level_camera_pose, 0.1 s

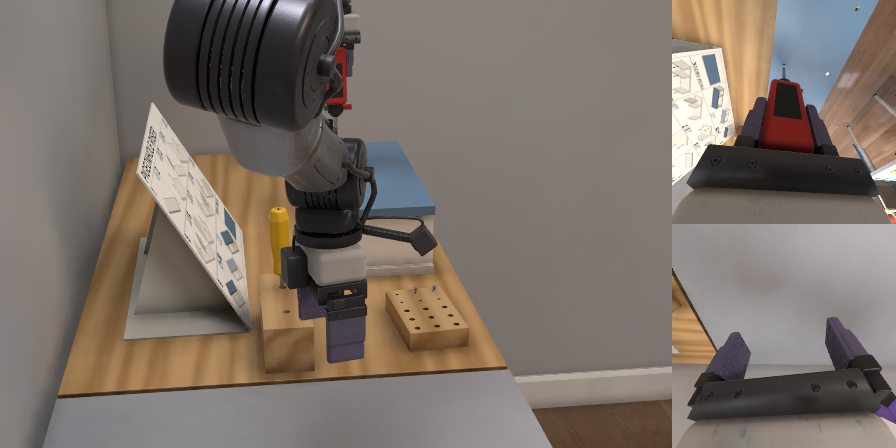R -12 481 952, 0 100 0, 31 0 -95, 94. L -8 389 1827, 2 100 0, 99 -2 11, 42. Base. Camera 1477, 0 36 93, 100 1 0
R497620488500600500531500405094 L498597707502600500599498511042 B500500500

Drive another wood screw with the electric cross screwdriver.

R497620487500600500531500405094 L498601706500600501599500511032
